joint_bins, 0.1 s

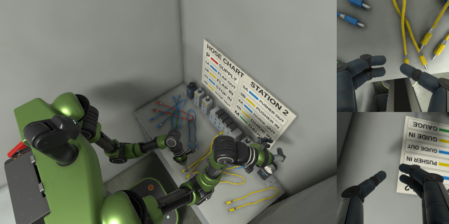R joints 1 42 130 -38 -101 -118, 644 -296 492, 82 0 -57, -15 97 -21, 24, tips 0 -21 145, 12 20 147, -12 20 147. L joints -30 1 117 35 -99 112, 409 -24 56, 14 1 -99, -27 -96 -4, 23, tips 0 20 129, 12 -19 131, -12 -19 131. Torso joints 607. Base. Camera 212 -380 1277, 22 48 -85, 83 -54 -10

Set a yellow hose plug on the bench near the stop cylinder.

128 128 128 128 128 128 48 128 128 128 128 128 128 128 128 128 125 129 126 127 132 139 47 128 128 128 128 128 128 128 128 128 128 128 128 128
